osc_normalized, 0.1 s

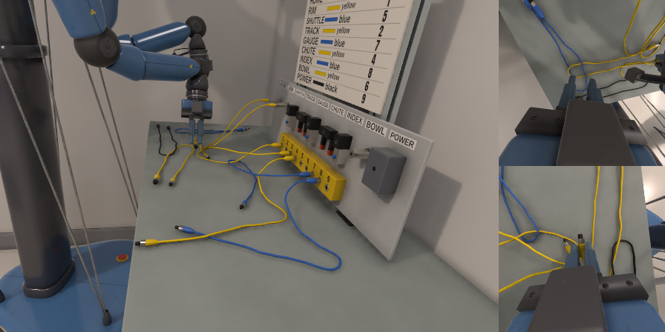R 378 39 55, 9 -41 -91, -98 -20 0, 13. L 359 278 163, 17 -4 -99, -22 -98 1, 25. Base. Camera 505 -876 362, 5 92 -38, 99 -1 12

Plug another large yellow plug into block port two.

[-0.001, 0.000, 0.011, 0.000, 0.000, 0.000, 0.99, 0.000, 0.000, 0.000, 0.000, 0.000, 0.000, 0.48, 0.000, 0.000, 0.000]
